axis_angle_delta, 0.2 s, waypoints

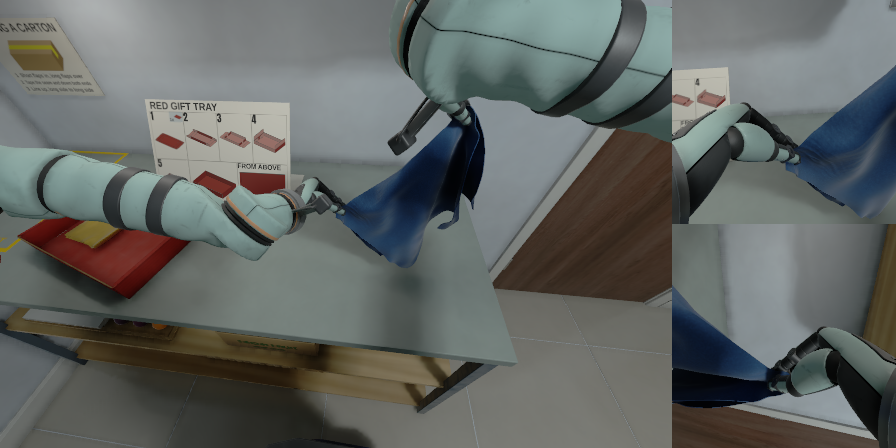R 554 -109 1155, 32 -62 -71, 94 32 15, 0, tips 12 31 106, 18 41 105, 3 38 106. L 521 61 992, 32 -63 -71, -94 -31 -14, 0, tips 13 -33 106, 17 -43 106, 2 -40 106. Base. Head 8 36. Camera 177 12 1316, 68 11 -73, 14 -99 -3

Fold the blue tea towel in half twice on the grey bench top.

right position: 0.8 0.2 1.3; rotation: -0.97 -0.02 0.22 10.2; thumb: 0.3 2.2 -0.9; index: -0.2 -1.2 -0.5; middle: 0.1 -0.6 -0.4
left position: 0.3 -2.9 -1.3; rotation: -0.97 -0.01 0.22 10.2; thumb: 0.2 -2.6 -0.9; index: -0.1 1.6 -0.7; middle: 0.2 0.6 -0.3
base: 0.0 0.0 0.0
head: -0.4 0.0
